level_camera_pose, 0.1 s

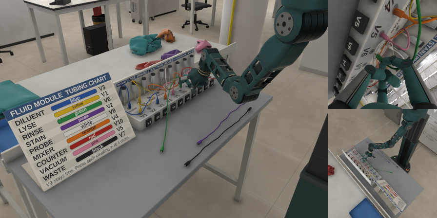R 94 636 1238, -61 57 55, -43 -82 36, 16, tips 0 30 106, 8 5 149, -8 5 149. Base. Camera 1625, 0 54 84, 100 0 0
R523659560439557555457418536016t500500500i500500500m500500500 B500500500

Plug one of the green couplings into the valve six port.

R523659560439557555457418536001i489494493m511494493
